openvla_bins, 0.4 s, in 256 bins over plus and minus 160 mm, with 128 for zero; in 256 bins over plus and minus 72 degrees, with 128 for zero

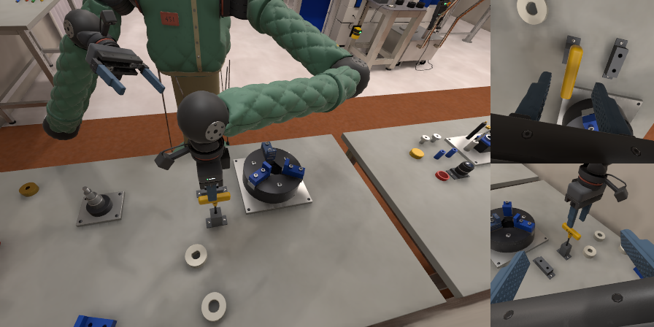R -251 -183 540, 70 71 -8, -41 30 -86, 110. L -84 55 542, -6 65 76, -22 -75 62, 50. Camera 648, 6 -65 -76

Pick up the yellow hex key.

128 128 128 128 128 128 255 131 152 158 128 127 128 115
